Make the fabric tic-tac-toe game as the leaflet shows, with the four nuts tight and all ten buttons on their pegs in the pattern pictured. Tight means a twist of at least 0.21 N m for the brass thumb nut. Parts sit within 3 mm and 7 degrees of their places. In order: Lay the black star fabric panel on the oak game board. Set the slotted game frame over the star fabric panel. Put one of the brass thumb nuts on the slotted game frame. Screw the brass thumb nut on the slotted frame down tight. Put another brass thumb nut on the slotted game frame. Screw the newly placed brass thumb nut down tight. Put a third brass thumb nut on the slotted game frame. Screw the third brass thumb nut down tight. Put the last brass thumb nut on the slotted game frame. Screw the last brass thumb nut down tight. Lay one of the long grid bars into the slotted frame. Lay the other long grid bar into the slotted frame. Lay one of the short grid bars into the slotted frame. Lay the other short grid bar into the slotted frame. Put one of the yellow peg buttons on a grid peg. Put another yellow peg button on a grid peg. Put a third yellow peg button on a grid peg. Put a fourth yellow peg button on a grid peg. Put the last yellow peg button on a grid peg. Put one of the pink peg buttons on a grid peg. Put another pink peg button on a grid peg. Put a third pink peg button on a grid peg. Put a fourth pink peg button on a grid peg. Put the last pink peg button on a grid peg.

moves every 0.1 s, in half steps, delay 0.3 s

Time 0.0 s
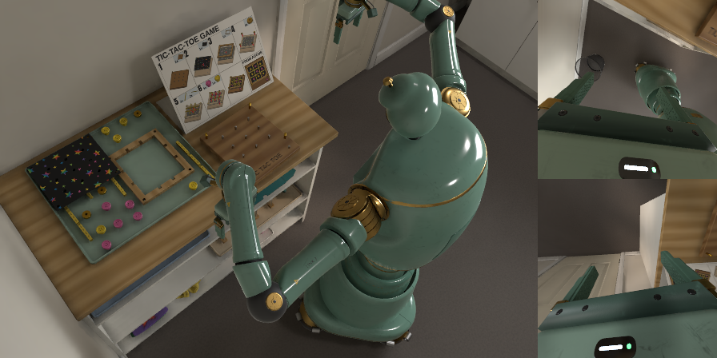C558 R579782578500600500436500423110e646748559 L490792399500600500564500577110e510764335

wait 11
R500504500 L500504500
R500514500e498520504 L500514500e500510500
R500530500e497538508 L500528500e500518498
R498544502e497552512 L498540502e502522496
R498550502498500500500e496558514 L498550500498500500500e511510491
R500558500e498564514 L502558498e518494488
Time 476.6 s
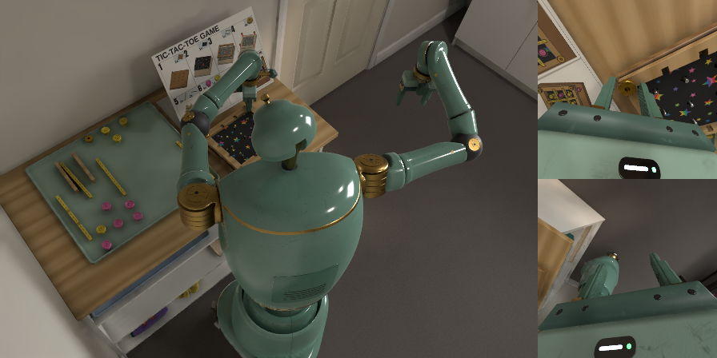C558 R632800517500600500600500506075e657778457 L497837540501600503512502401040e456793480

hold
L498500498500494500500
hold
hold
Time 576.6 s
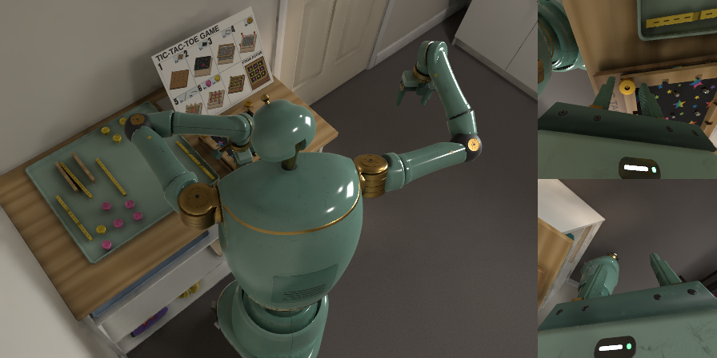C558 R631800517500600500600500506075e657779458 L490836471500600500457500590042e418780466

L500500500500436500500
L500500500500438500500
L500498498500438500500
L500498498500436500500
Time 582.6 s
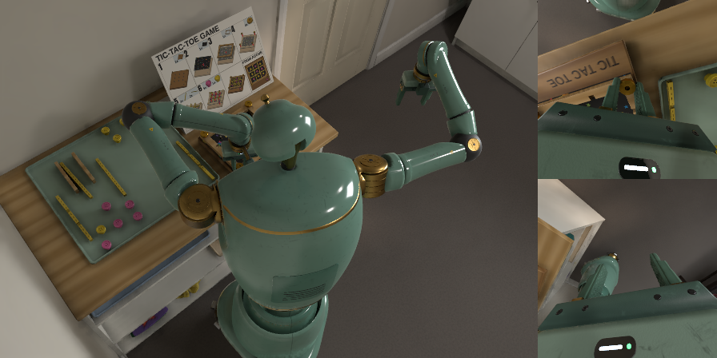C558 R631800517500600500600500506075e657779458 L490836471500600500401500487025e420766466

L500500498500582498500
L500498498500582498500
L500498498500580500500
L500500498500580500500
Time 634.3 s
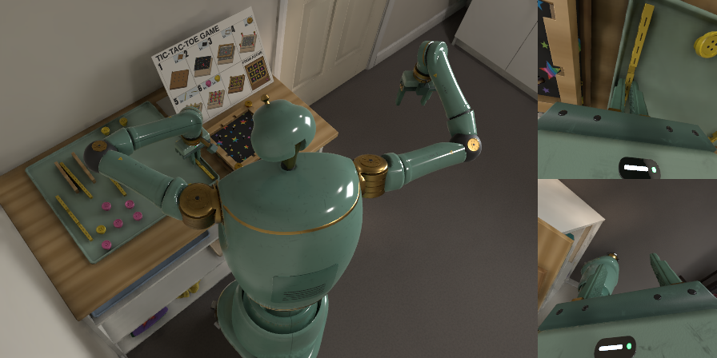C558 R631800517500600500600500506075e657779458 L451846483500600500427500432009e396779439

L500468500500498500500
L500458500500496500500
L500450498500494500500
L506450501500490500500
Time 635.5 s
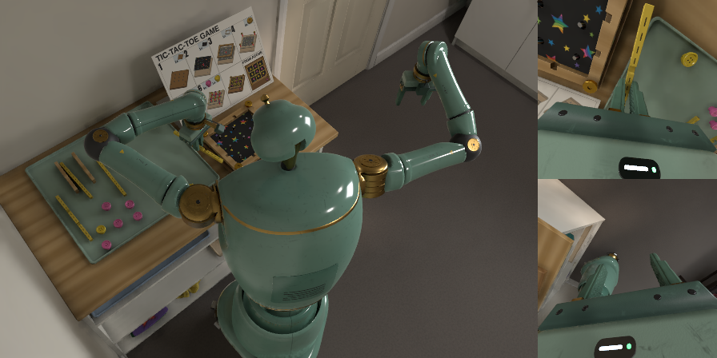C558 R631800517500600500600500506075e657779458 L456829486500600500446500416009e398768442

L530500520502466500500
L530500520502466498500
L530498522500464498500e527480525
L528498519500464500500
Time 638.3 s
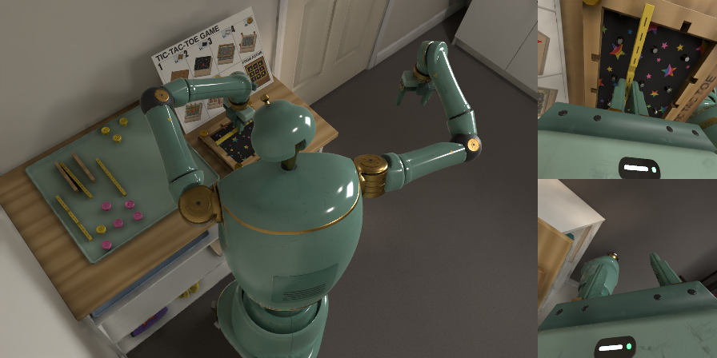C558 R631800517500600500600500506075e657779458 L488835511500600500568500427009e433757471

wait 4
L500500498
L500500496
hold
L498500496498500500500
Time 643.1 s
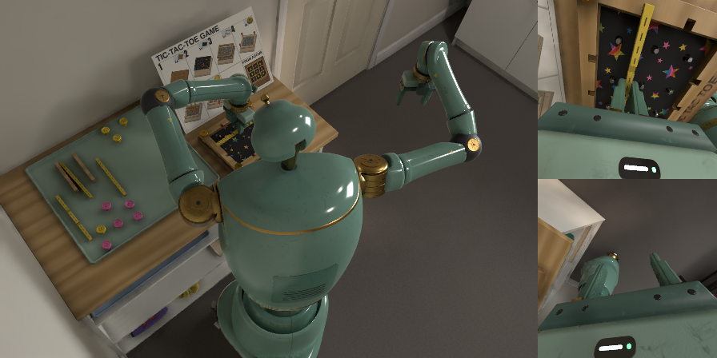C558 R631800517500600500600500506075e657779458 L488837511500600499568499427009e433759471

hold
L500504498
hold
L500502498
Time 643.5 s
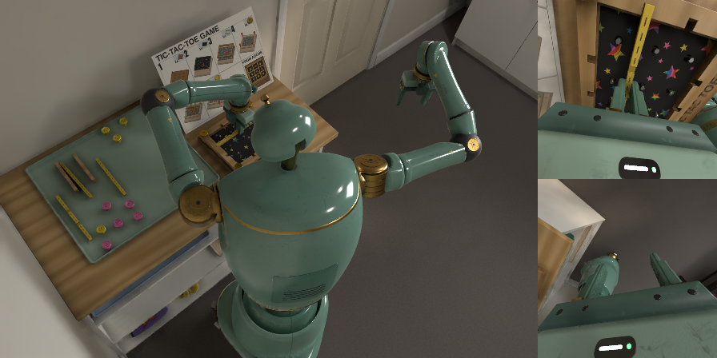C558 R631800517500600500600500506075e657779458 L488838511500600499568499427009e433759471

L498502498
L498504500
L500504500
L500502500
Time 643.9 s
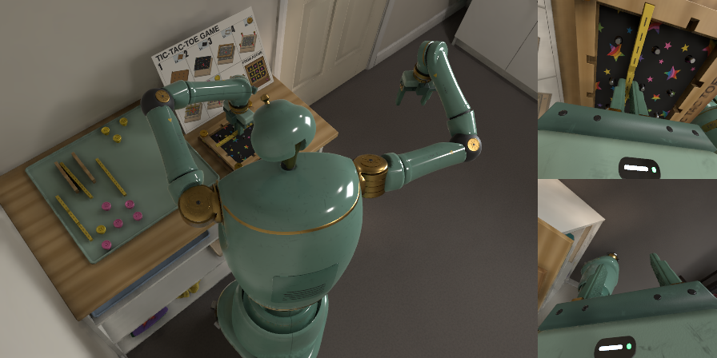C558 R631800517500600500600500506075e657779458 L488839511500600499568500427009e433760472

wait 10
L500502500
hold
L500504500
hold
L500506500
hold
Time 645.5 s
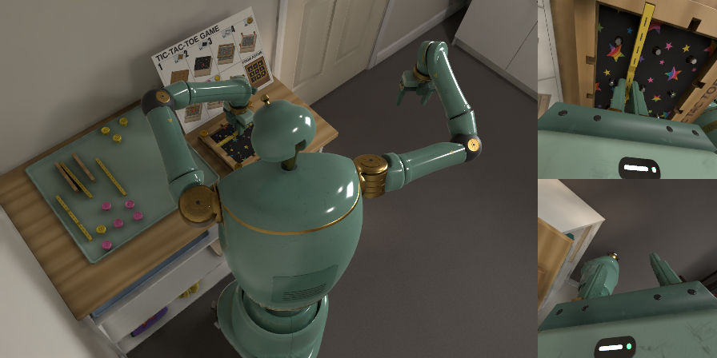C558 R631800517500600500600500506075e657779458 L488840511500600499568500427009e433760472

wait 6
L498504498
L498502498
L500500498
L500498498
hold
L500496500
hold
hold
hold
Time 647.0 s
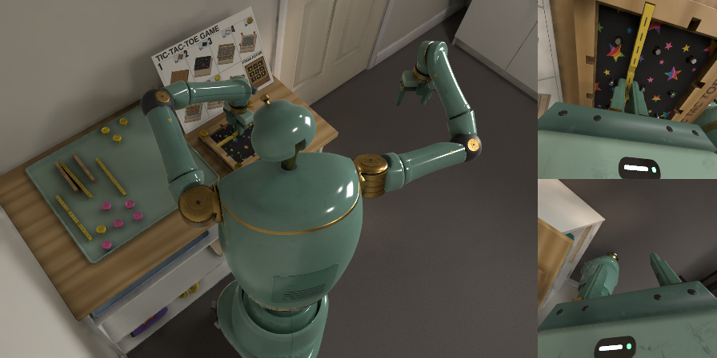C558 R631800517500600500600500506075e657779458 L488839511500600499568499427009e433760472

hold
L500498498
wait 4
L502500500
hold
L502500498
L500502498
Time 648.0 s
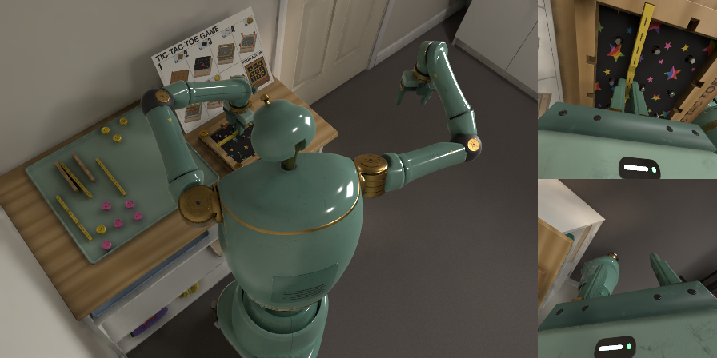C558 R631800517500600500600500506075e657779458 L488839511500600499568499427009e433760472

L500502500
L500502500
hold
L500502500
hold
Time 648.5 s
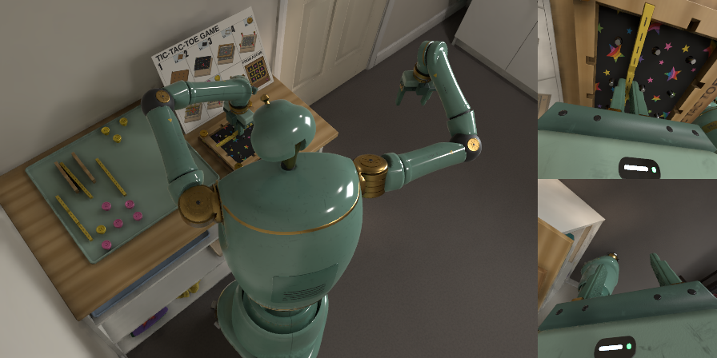C558 R631800517500600500600500506075e657779458 L488839511500600499568499427009e433760472

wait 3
L500500500
L500500500500500500508
hold
hold
L500498498
hold
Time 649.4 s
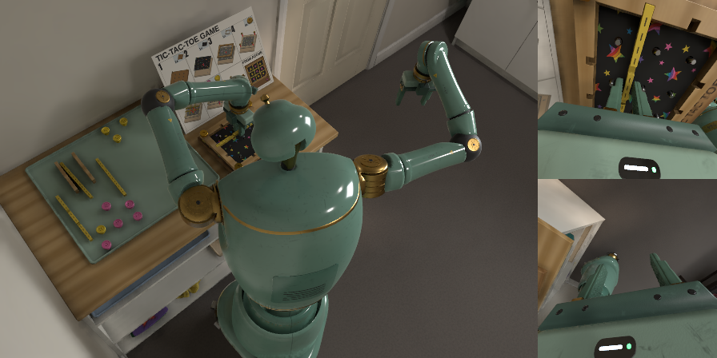C558 R631800517500600500600500506075e657779458 L488840511500600499568499427017e433760472

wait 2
L500490498502500500500
L500480498
L502472498
L500468500500498500500
L494462497502492500500
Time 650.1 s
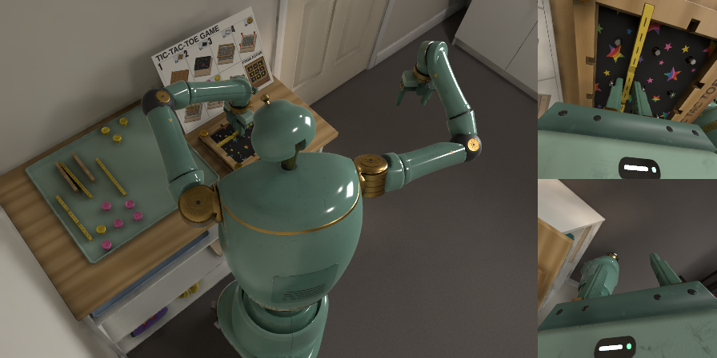C558 R631800517500600500600500506075e657779458 L489839511500600499568500427017e433760472

L483458494502484500500
L458470481500480500500
L431486470498478500500
L412494463498474500500
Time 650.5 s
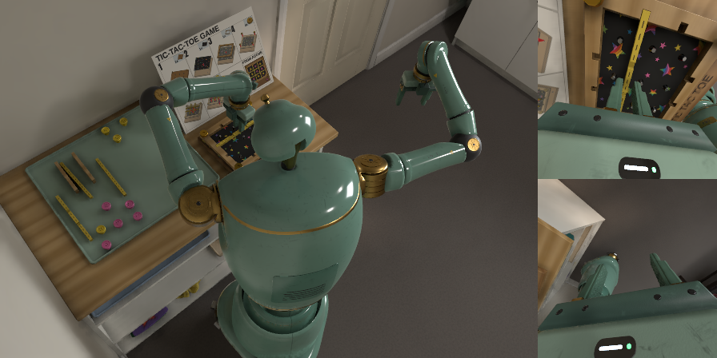C558 R632800517500600500600500506075e657779458 L488832511500600500570501429017e433756470

L404494463500474500500
L402498460500474500500
L402500460500474500500e433498432
L402500462498472502500
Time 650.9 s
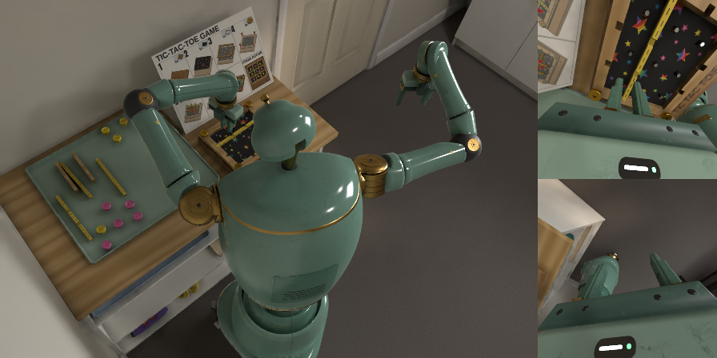C558 R631800517500600500600500506075e657779458 L476828506500600500581500441017e422752462

L406498463498472502500
L408500463500474500500e442524427
L406504463500474500500e443536423
L404502459498474502500e447546421
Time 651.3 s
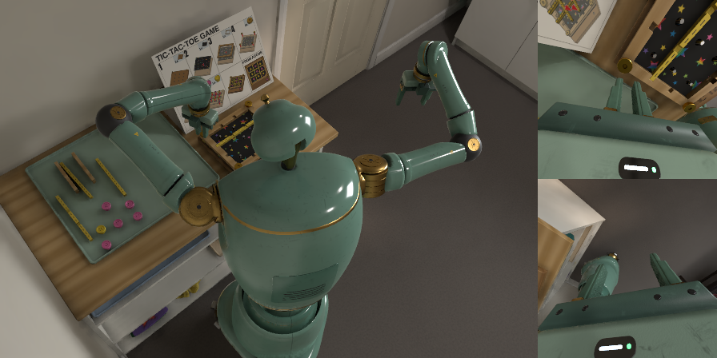C558 R631800517500600500600500506075e657779458 L455828498500600501591500458017e407751447

L405498455498472502500e453546418
L405498451500472502500e460544411
L404500446500472502500e466550409
L404500442500472502500
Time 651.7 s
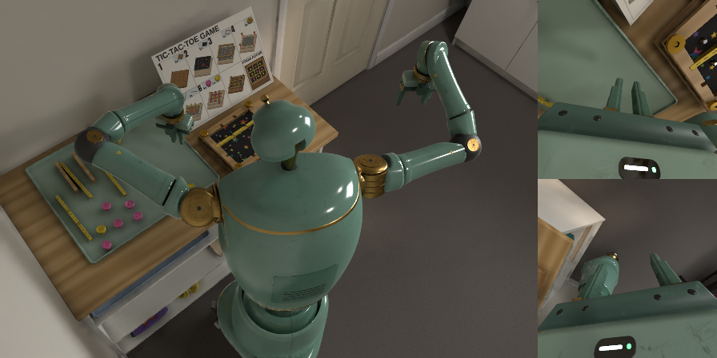C558 R631800517500600500600500506075e657779458 L436828489500600500597500476017e396758431

L406498443498472502500
L412498443498472502500
L418502444498472502500
L421504438500470502500
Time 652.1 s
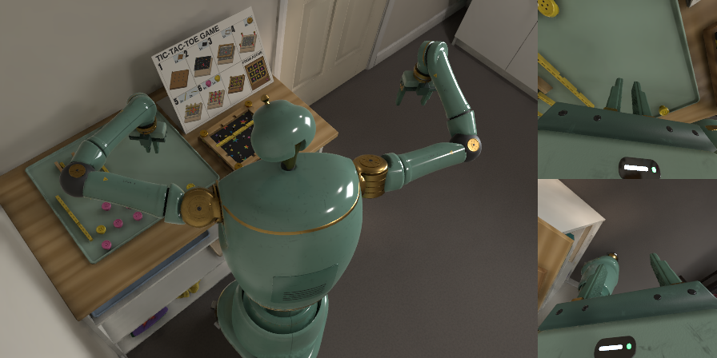C558 R631800517500600500600500506075e657779458 L416828478500600501600500496017e388769411

L422502430500470502500
L424502427498470502500
L424504427498472502500
L428506423498472500500
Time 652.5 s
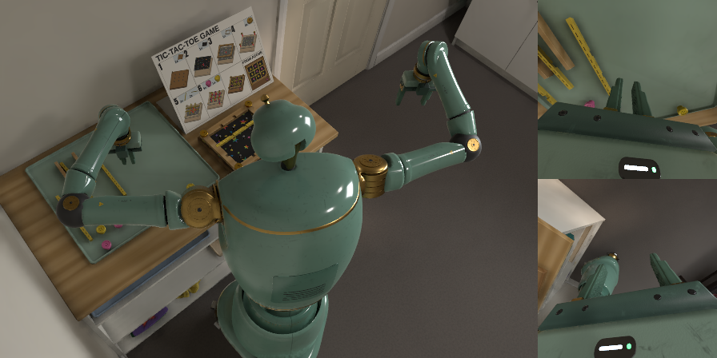C558 R631800517500600500600500506075e657779458 L399828466500600501599500517017e388779395

L431506419498470500500
L433506418498470502500
L433506420500472502500
L436506424500474502500
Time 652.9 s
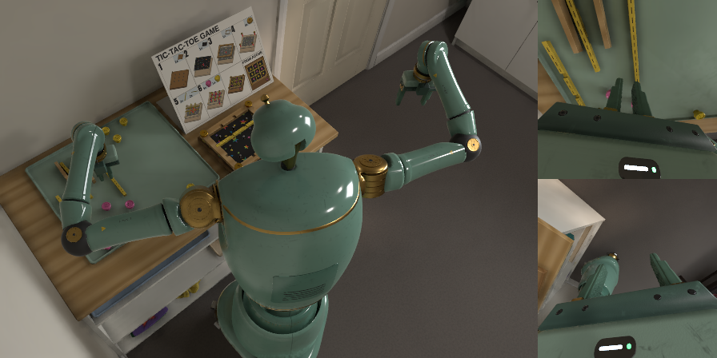C558 R631800517500600500600500506075e657779458 L384829451500600501593499537017e391790380

L444508429498474502500e520520468
L454512442498476502500
L463516455498482500500
L473524471498488500500
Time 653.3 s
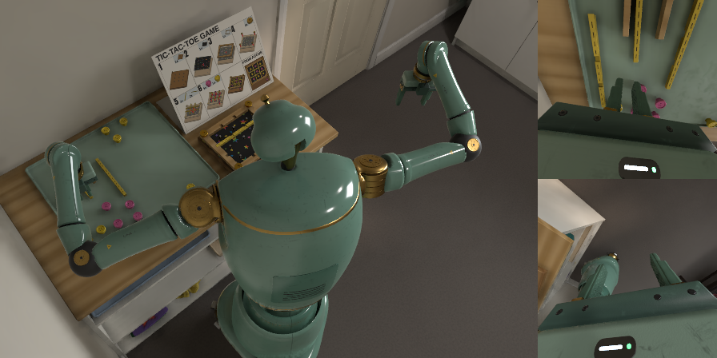C558 R631800517500600500600500506075e657779458 L370830435500600501584499555017e396796370

L482530482500492502500
L493532493500496502500e508524499
L498532498500496500500e506524501
L498526500e504518502
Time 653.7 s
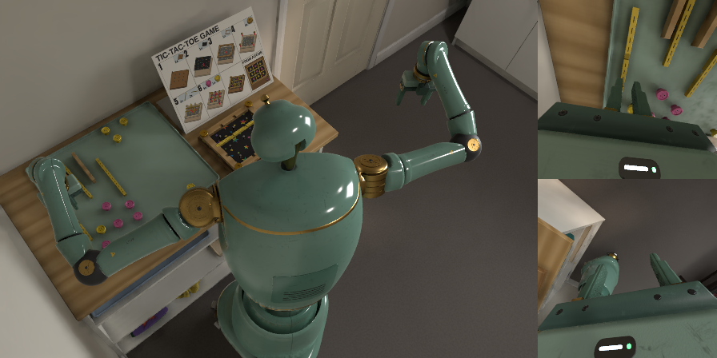C558 R631800517500600500600500506075e657779458 L362834425500600500575500566017e399799366

L498522500
hold
hold
hold
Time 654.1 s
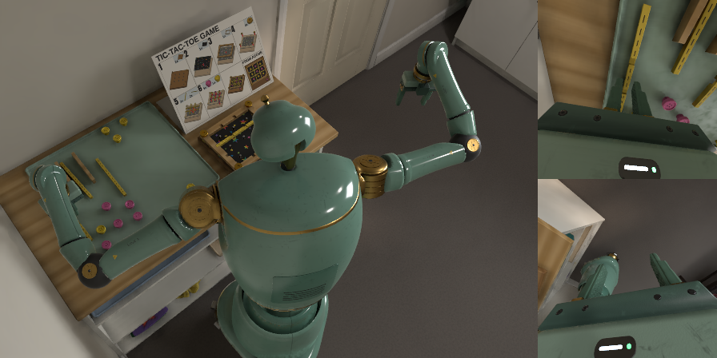C558 R631800517500600500600500506075e657780458 L361840424500600500573500568017e400804366

L500500500
hold
hold
hold
L500502502
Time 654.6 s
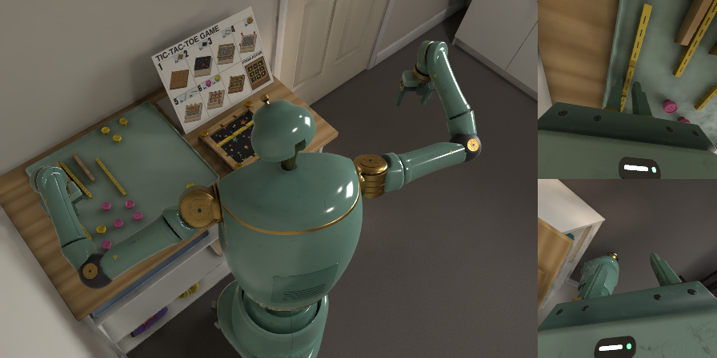C558 R631800517500600500600500506075e657779458 L361842424500600500573500568017e401804366

L498504504
L495506505498500502500
L497508506
L500508504
L500508500e500494496
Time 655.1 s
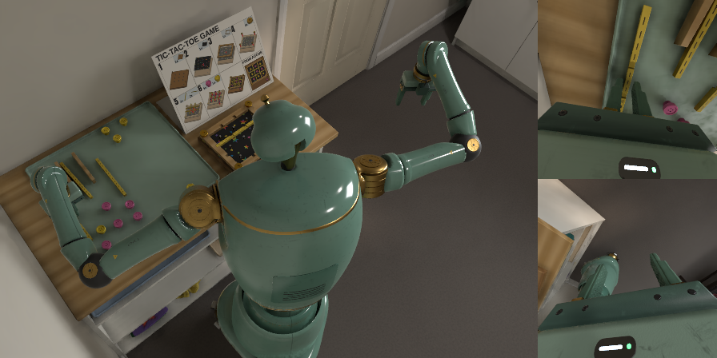C558 R631800517500600500600500506075e657779458 L361842425500600500573500568017e400804366

L498508498e501490494
L500508498
L500508500
hold
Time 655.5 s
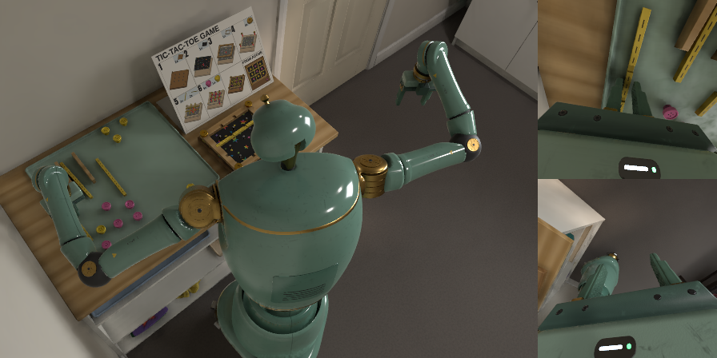C558 R631800517500600500600500506075e657779458 L360844425499600499573501568017e400804367

L500502498
hold
hold
hold
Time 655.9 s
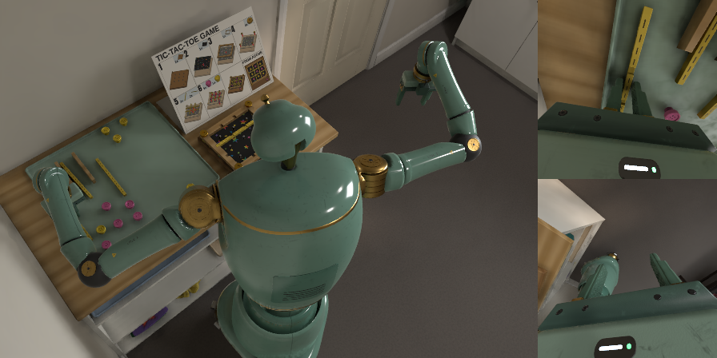C558 R631800517500600500600500506075e657779458 L360846425499600499573501568017e400803366

L502500500500500500494
hold
L500498500500500500497
hold
L500498500500500500497
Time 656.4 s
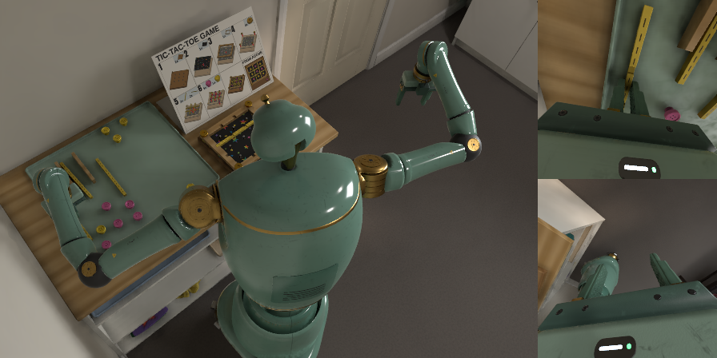C558 R631800517500600500600500506075e657779458 L361846425499600499573501568011e400803366

L500500498
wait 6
L500490500
L502480500
L502474498
L500470498
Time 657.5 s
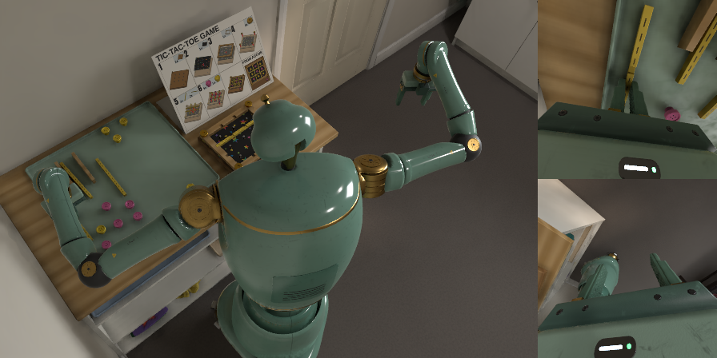C558 R631800517500600500600500506075e657779458 L360846425499600499573501568009e400803366

L498464498500502500500
L502458500500504500500e494486503
L511456507500508500500e493486505
L522456519500512500500e491480507
